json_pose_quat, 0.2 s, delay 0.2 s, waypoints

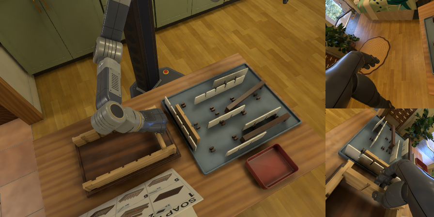R 376 -529 96, -1 4 -100, 52 85 3, 7, tips 16 36 124, 24 58 126, 6 58 125, -10 43 56, -22 42 51. L 493 113 266, 0 0 -100, -100 0 0, 96, tips 15 12 123, 21 -106 124, 4 -106 125, -13 -107 122, -28 -104 102. Base. Camera 603 -761 759, -32 40 -86, 83 55 -5
{"right": {"position": [0.376, -0.529, 0.096], "rotation": [0.009, -0.269, -0.963, -0.018], "gripper": 0.007, "thumb": [0.016, 0.036, 0.124], "index": [0.024, 0.058, 0.126], "middle": [0.006, 0.058, 0.125], "ring": [-0.010, 0.043, 0.056], "little": [-0.022, 0.042, 0.051]}, "left": {"position": [0.493, 0.113, 0.266], "rotation": [0.000, 0.707, -0.707, -0.001], "gripper": 0.096, "thumb": [0.015, 0.012, 0.123], "index": [0.021, -0.106, 0.124], "middle": [0.004, -0.106, 0.125], "ring": [-0.013, -0.107, 0.122], "little": [-0.028, -0.104, 0.102]}, "base": [0.000, 0.000, 0.000]}

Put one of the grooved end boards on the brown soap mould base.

{"right": {"position": [0.376, -0.529, 0.086], "rotation": [0.003, -0.269, -0.963, -0.016], "gripper": 0.000, "thumb": [0.017, 0.055, 0.117], "index": [0.021, 0.048, 0.121], "middle": [0.005, 0.049, 0.121], "ring": [-0.010, 0.043, 0.055], "little": [-0.021, 0.041, 0.052]}, "left": {"position": [0.493, 0.112, 0.266]}}
